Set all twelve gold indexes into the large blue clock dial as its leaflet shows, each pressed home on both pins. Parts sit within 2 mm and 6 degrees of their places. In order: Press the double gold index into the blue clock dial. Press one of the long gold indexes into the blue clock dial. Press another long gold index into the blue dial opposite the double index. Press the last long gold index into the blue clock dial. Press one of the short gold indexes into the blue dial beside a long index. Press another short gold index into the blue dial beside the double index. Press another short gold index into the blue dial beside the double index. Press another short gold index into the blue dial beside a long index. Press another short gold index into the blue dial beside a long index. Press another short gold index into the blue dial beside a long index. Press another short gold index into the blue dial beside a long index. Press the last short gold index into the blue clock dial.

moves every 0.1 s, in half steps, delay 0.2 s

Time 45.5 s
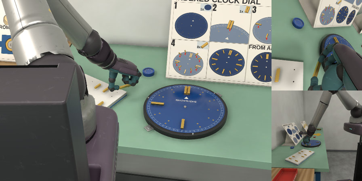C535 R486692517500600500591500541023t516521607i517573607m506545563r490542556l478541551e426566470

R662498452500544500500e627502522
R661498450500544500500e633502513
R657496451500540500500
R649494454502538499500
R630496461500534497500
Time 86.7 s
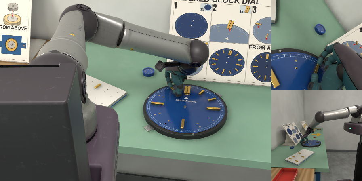C535 R523701525500600500468500595013t518528606i518566608m507545562r489543556l478542551e456616484

hold
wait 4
R496496498t500510496i501490496
R497494500t500502499i500497499
R497490500t500498500i500501500
R497486500t500496500i500504500
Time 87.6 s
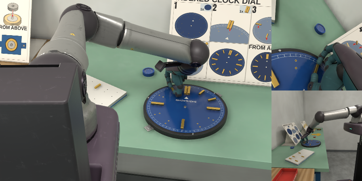C535 R523701525500600500468500595013t519527607i519566608m507545562r489543556l478542551e456616484

R499480498t500494500i500507500m500500501r500500501l500500501
R499476498t499497500i499504500m500499505r501497503l501498503
R493468497500502500500t499500500m500498507r500498506l501497504
R482464498500508500500t499501500m500498507r500499504l500499504
R452466502500520500500t499501500m500500506r500500503l500500502e432474498
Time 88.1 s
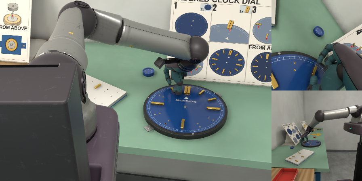C535 R522697525500600500468500595021t518522607i518571608m507544565r490541558l478541553e455614484

R420474509500534500500i499499500m500500505r500500502l500500502e391470490
R381484517500550500500r500500502e348466474
R356490520500562500500r500500502l501500502e322456456
R341494519500570500500r500500502
R334498516500572500500r500500502l501500502
